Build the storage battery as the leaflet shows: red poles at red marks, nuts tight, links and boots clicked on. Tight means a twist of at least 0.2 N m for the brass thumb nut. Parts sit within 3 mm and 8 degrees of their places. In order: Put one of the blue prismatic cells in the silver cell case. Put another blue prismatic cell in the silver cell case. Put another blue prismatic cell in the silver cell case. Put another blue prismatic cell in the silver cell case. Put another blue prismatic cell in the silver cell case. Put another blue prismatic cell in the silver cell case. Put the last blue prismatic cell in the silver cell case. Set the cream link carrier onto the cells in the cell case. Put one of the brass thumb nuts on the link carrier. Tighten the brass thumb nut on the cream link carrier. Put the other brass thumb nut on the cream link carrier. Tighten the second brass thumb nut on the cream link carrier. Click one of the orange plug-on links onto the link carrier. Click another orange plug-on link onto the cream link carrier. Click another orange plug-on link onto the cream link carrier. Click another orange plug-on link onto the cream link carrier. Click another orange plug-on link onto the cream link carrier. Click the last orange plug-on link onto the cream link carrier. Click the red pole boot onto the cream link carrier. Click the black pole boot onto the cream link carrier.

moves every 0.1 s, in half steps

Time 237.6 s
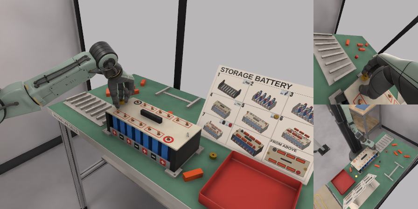C530 R464608443500600502529498596034t520533648i533586651m508586651r487548580e389573371

R544502518i497491498m500496499
R510500535i499495499m500500499
R476500544i500499500m500501500
R449500538
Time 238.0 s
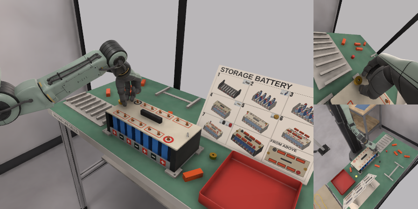C530 R470608449500600500530500595028t518532649i530579650m508579649r487548580e394572374

R439498518i500501500m500501501
R438500496t510506500
R455500479t511511499
R488502464t503504500
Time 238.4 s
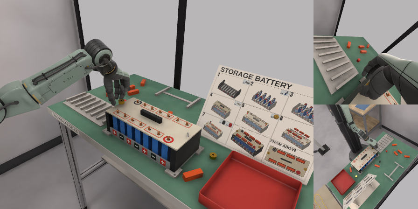C530 R458608449501600500530499595029t520532648i531580650m508580650r487548580e386573369

R524500458t500501500
R552500464t498499500
R565502477m499493498
R563502498m499488497
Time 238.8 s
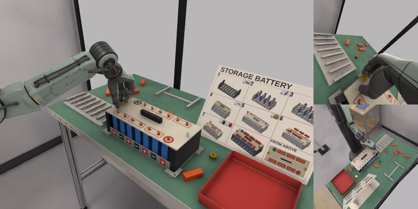C530 R464608443500600502529498596034t520533648i532586651m509586652r487548580e389573371

R544502518i498491499m500496499
R512500536i499494499m500499500
R477500545i500499500m500501500
R450498537
